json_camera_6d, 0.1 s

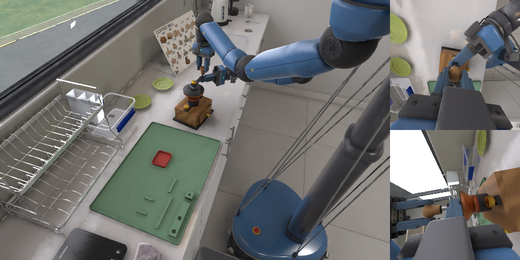R 37 -259 1234, -93 26 -27, -1 70 71, 0. L 39 -304 1188, -1 70 72, 84 39 -37, 30. Base. Camera 1737, 1 -70 -71
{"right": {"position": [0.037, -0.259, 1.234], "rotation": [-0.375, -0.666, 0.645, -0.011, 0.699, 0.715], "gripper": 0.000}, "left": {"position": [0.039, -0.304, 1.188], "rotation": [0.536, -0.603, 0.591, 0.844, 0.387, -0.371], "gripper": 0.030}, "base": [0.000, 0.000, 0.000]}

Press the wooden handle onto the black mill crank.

{"right": {"position": [0.037, -0.259, 1.234], "rotation": [-0.375, -0.666, 0.645, -0.012, 0.699, 0.715], "gripper": 0.000}, "left": {"position": [0.039, -0.302, 1.188], "rotation": [0.536, -0.603, 0.591, 0.844, 0.387, -0.371], "gripper": 0.000}, "base": [0.000, 0.000, 0.000]}
